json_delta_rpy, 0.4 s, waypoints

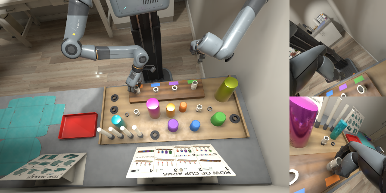R 368 -106 103, 0 0 -100, 68 -73 0, 25, tips 17 24 123, 25 68 125, 6 65 124, -14 43 56. L 324 260 270, 2 -1 -100, 100 0 2, 42, tips 17 -17 123, 26 -76 124, 6 -77 125, -13 -40 67. Base. Camera 848 23 948, -44 -9 -89, 8 99 -14

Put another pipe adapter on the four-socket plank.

{"right": {"position": {"x": 1.4, "y": 2.0, "z": 0.1}, "rotation": {"roll": 0.3, "pitch": -0.2, "yaw": 40.6}, "grip": 0.46, "thumb": {"thumb_x": -0.1, "thumb_y": -7.1, "thumb_z": 0.0}, "index": {"index_x": 1.1, "index_y": 9.5, "index_z": -0.1}, "middle": {"middle_x": 0.0, "middle_y": 13.5, "middle_z": 0.1}, "ring": {"ring_x": 0.0, "ring_y": -1.0, "ring_z": 5.0}}, "left": {"position": {"x": 0.3, "y": 0.1, "z": 0.0}, "thumb": {"thumb_x": 0.7, "thumb_y": 0.0, "thumb_z": 0.0}, "index": {"index_x": -0.2, "index_y": -0.4, "index_z": 0.0}, "middle": {"middle_x": 0.0, "middle_y": -0.4, "middle_z": -0.5}, "ring": {"ring_x": -0.2, "ring_y": -0.2, "ring_z": -0.5}}}
